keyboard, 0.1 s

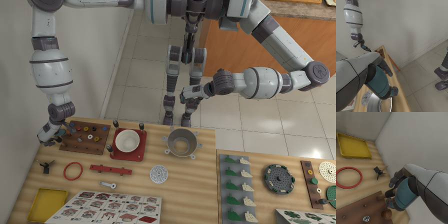R -550 990 398, -8 98 15, -85 1 -52, 36, tips 22 30 153, 33 86 154, 9 86 154. L 143 887 570, -2 100 3, 99 2 -12, 23, tips 21 -28 153, 22 -88 154, 9 -54 93. Base. Camera 1113, 3 87 50, 100 -3 0

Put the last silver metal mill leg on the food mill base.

R> x6 thumb 0 3 0 index 0 -4 0 middle 0 -4 0
